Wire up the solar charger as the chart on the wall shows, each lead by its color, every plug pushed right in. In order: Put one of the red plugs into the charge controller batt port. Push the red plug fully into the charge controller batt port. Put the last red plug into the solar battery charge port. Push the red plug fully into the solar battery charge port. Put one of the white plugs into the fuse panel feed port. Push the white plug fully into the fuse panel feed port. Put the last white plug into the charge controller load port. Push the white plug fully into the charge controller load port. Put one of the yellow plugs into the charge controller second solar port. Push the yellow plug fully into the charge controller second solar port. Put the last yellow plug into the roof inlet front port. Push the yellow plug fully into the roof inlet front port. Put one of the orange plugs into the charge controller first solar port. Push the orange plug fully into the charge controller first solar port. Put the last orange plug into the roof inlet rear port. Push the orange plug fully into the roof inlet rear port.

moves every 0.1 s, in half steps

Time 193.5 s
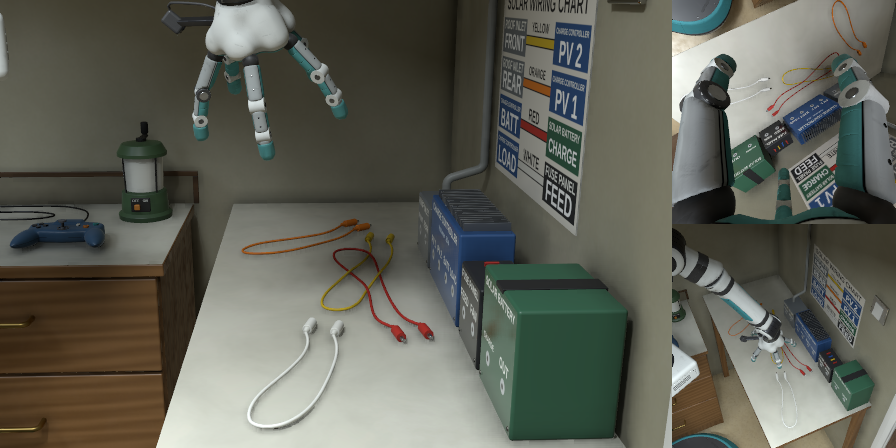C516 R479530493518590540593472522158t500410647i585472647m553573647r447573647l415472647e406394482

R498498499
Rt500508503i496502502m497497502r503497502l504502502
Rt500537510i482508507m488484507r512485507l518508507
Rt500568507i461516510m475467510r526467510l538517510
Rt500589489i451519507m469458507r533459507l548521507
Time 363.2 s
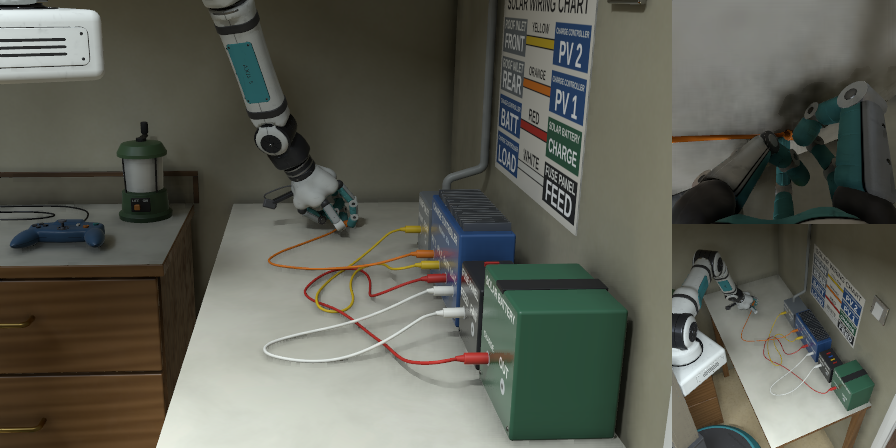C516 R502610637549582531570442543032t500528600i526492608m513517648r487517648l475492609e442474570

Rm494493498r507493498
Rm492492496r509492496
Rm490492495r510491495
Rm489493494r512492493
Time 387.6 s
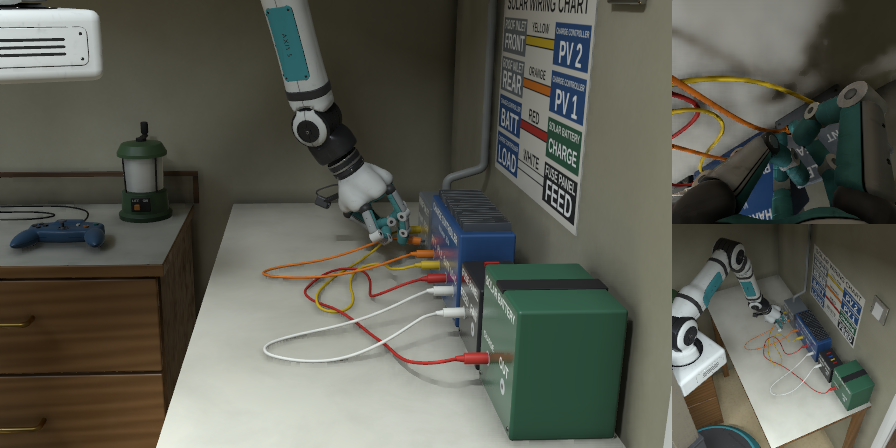C516 R527600581557582502582443503019t500528600i526492608m513506647r491505645l475492609e461455552

Rm491510501r504515504
Rm491509500r504517504
Rm491510500r503519505
Rm500510500r500510500
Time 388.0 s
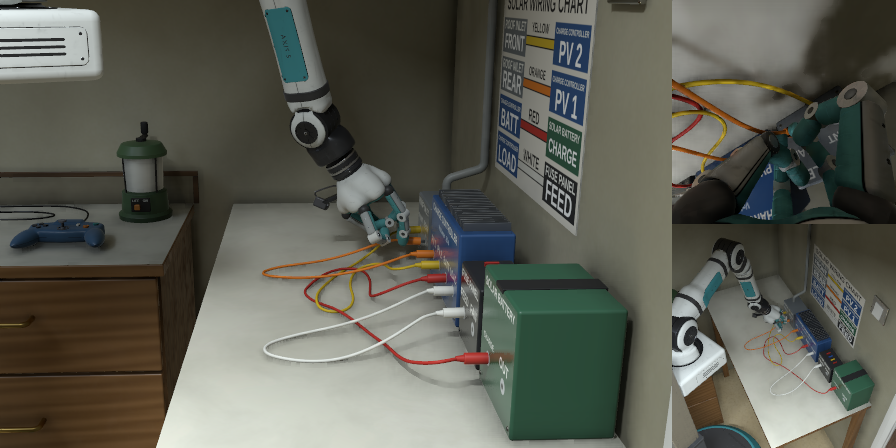C516 R527600581557582502582443503020t500528600i526492608m510508646r489508646l475492609e461456552

Rr499510500
Rm503507500
Rm505507500r499509500
Rm505506500r497508499
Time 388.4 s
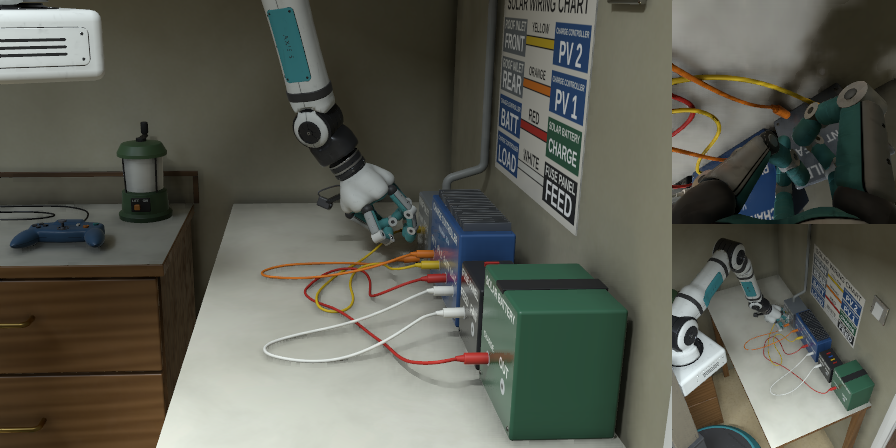C516 R528600581557582502582443502029t500528600i526492608m514514644r489516644l475492609e461456552

Rm506509502r494507500
R497496497m502507503r495505502
Rm500505502r498502503
Rm498502501
Rr501500501
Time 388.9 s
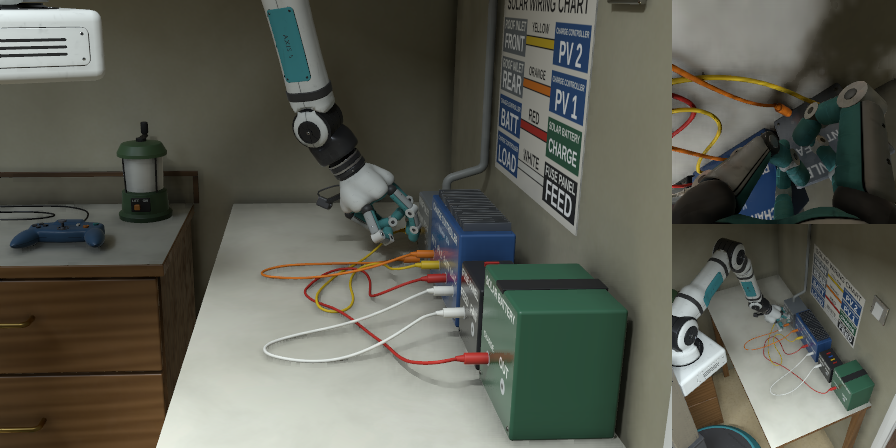C516 R528600581557582502582443503039t500528600i526492608m516521646r484521647l475492609e461456552

hold
hold
R495496497
R489492497
R480484498
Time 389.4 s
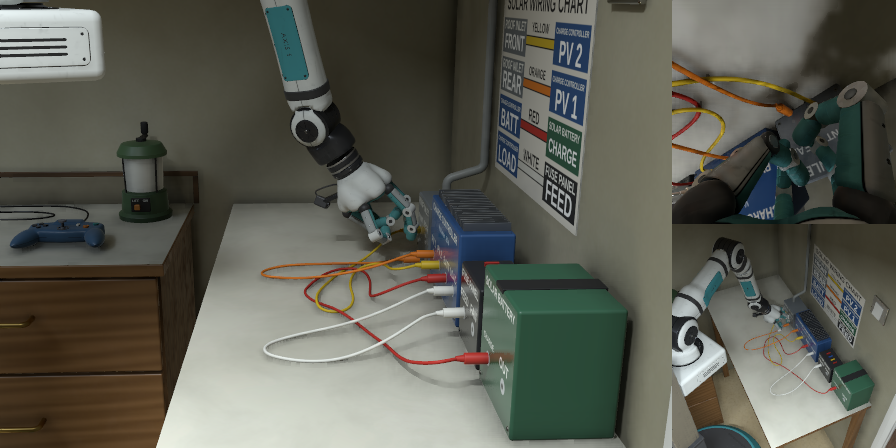C516 R526599581557582502582443503038t500528600i526492608m516522647r484521647l475492609e460455552

R476476497
R470462497
R465454496
R468448497
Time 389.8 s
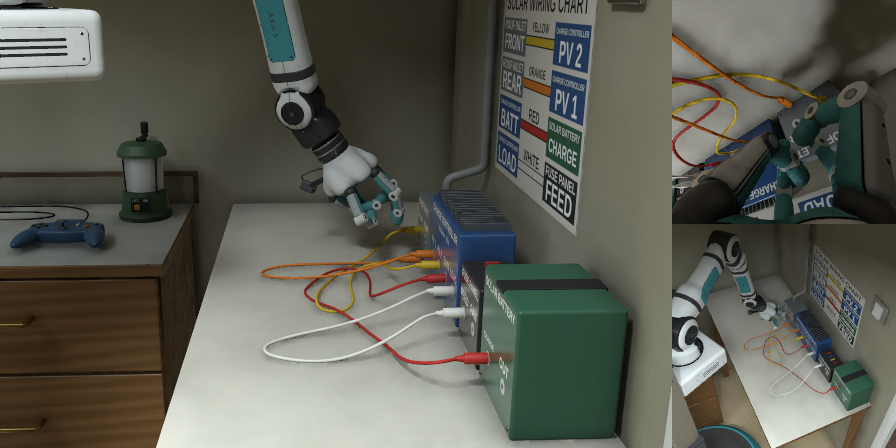C516 R520591581557582502582442503038t500528600i526492608m516522647r484521647l475492609e457447552

R474452495
R480462496
R487476498
R493486498
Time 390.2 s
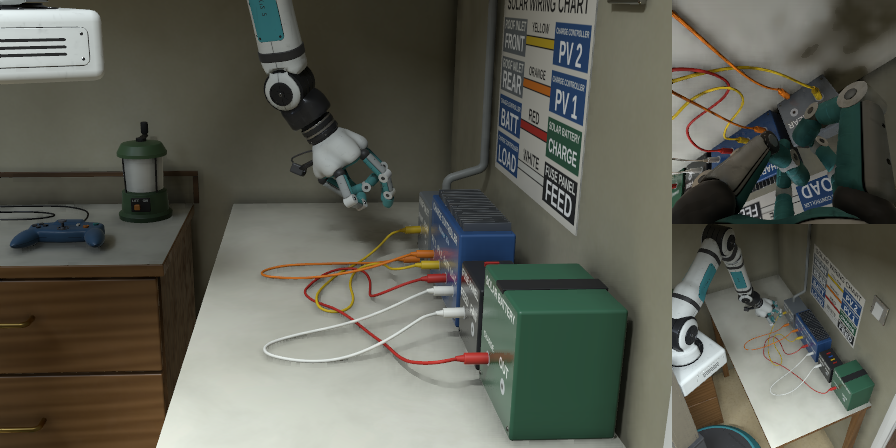C516 R516584581557582502582443503038t500528600i526492608m516522647r484521647l475492609e453439552

hold
hold
hold
R512510498500498500500
R523522499500496500500
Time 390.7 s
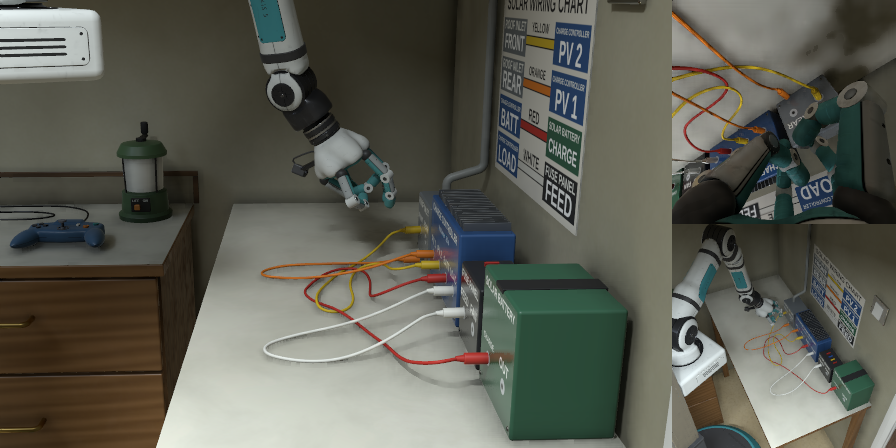C516 R518585581557582503582443503038t500528600i526492608m516522647r484521647l475492609e454439551

R533532498500494500500
R540536501500492500500
R535534500500492500500
R527524500500494500500
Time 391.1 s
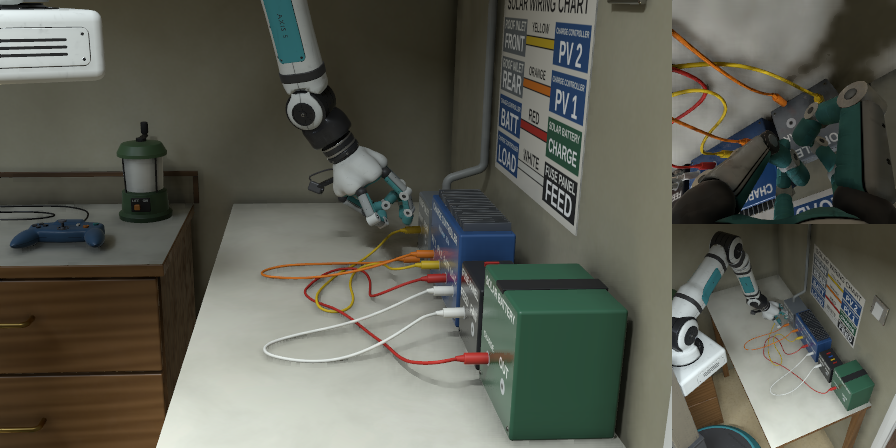C516 R526593582557582505582443508038t500528600i526492608m516522647r484521647l475492609e459448551

R516512497
hold
hold
hold
R498512499
